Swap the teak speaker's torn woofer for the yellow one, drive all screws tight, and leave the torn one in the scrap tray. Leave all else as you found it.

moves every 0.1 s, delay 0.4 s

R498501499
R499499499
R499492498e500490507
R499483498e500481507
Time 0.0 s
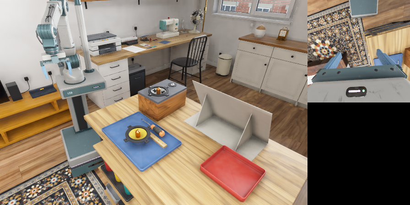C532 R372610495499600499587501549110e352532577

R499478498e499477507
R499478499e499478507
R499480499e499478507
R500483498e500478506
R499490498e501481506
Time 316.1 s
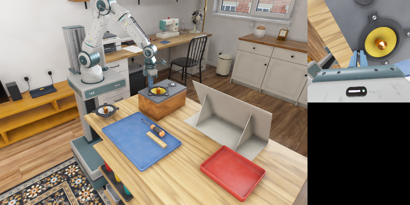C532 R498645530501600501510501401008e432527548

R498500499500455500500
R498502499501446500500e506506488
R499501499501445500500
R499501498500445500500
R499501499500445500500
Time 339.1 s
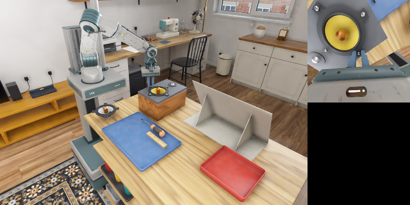C532 R499645530501600500406501466014e419545503

R499501499500489500500
hold
hold
R499501499500524500493
R499500499500547500500
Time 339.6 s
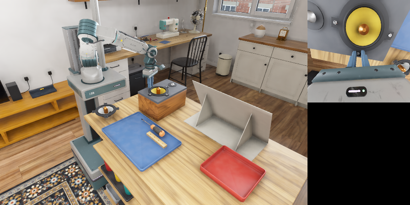C532 R499645530501600500451501413014e418553496

R499500499500555500500e520485523
R499500498500555500500
R499500498500555500497
R499500498500555500505
R499500498500555500500
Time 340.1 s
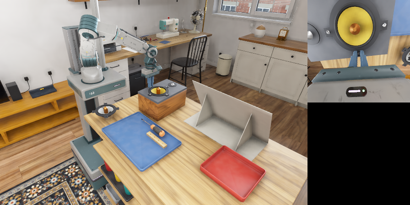C532 R499645530501600500412501452009e419547501

R499500498500555500500e521491525
R498500498500555500500
R498500498500554500500
R498500499500554501500
R498500499500555501500
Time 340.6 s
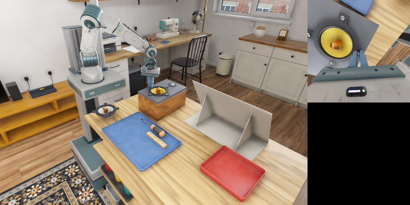C532 R499645529501600500415501552008e421538513

R498500499500555501500e519497521
R498500499500554500500
R498500499500554500500
R498500499500555500500
R498500499500555501500
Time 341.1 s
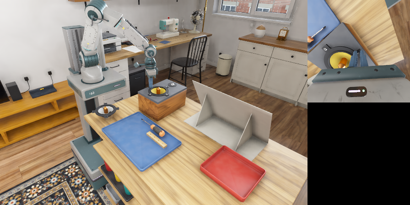C532 R498645529500600499502501600008e424532525

R498500499501555500500
R498500499501554500500e516502515
R498500500500554500500
R498500500500555500500
R499500500500555500500
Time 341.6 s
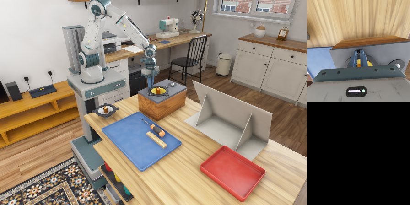C532 R498645529499600500587501549008e427528535

R499500500501554500500
R499500500501554500500
R499500500500555500500e515504514
R499500500500555500500
R499500499500554500500
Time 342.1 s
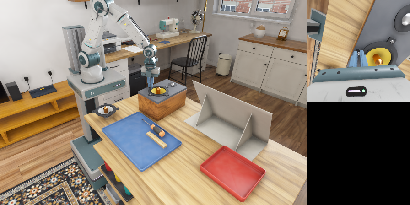C532 R498645530500600501586501449008e430527542

R499500499500550500500
R499500499500532500500
R499500499500507500514
R499500499500478500506
R499500499501456500500
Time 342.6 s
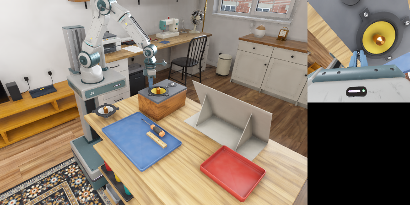C532 R498645530500600501496501400008e433527549

R499501498501447500500
R498501498500445500500
R498501499500445499500
R499501499500445500500e506507487
R499501498500445500500
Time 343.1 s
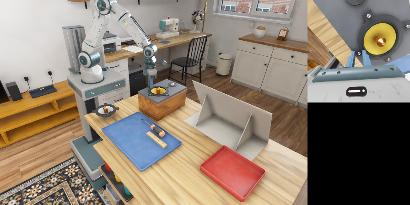C532 R498645530500600501545501411022e432527546

R499501498501445500500
R498501500501445500500
R499501499500446500500
R499500499500446500500
R499500499500445500500
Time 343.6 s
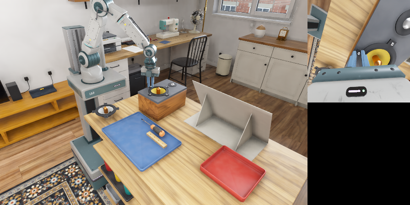C532 R498645530499600500600501495014e429528538

R499501499500445500500e508511483
R499501499501445500500
R499500498501446500500
R498500499500446500500
R498501499500445500500
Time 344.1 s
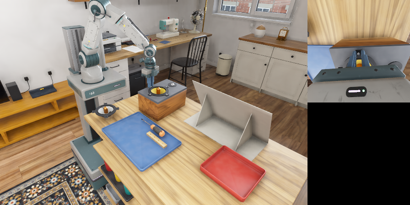C532 R498645529499600499555501584014e426530530

R498501498500445500500
R499501498500445500500e510516480
R499501499500445500500
R499501499500446500500
R498501499500446500500
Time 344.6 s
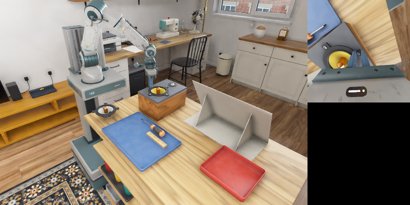C532 R498645529500600499455501589014e423534520

R498500499500445500500e511522480
R499500499501445500500
R499501498501446500500
R499501499500446500500
R499501500500445499500
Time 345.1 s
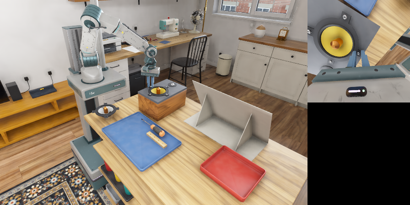C532 R499645529501600499400501506014e420541508

R499501499500449500500e516524486
R498501498500469500500
R499501499501489500500
hold
R499501499
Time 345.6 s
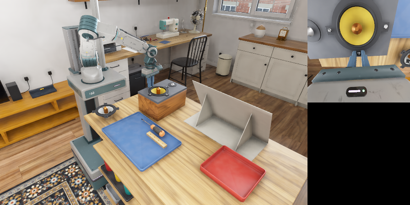C532 R499645530501600500442501418014e418552497

R499501498500504500492
R498501499500524500500
R498501499500544500500
R498501499500553500500
R498501499500555500497e522485525
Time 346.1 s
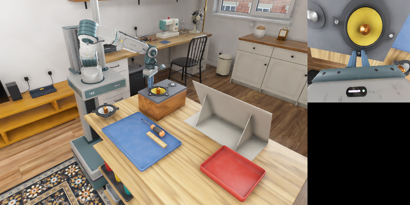C532 R499645530501600501445501417008e418553495

R498501499500555500500
R498501499500555501500
R498501499500555501500
R498501499500555500500e521492525
R498500499500555500500
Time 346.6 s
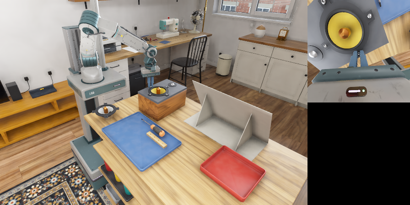C532 R499645529502600500400502492008e419543506

R498500499500555501500
R498500500500488500500
hold
hold
hold
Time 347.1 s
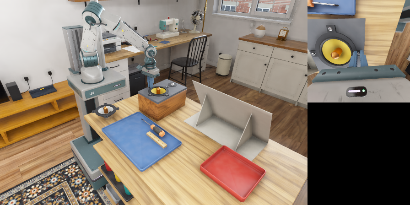C532 R499645529500600498441501581008e423535518

hold
R498501499500522500500
R498501499501545501500e520498517
R498500499501554501500
R498500500501555501500
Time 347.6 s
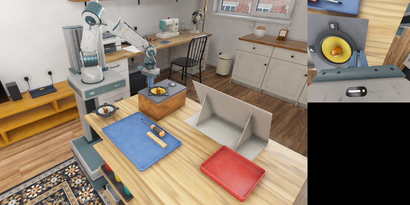C532 R499645529501600499421502561008e421536515

R498500500500555500500
R498500500500554500500e519499520
R498500500500554500500
R498500500500555501500
R498500500501555501500
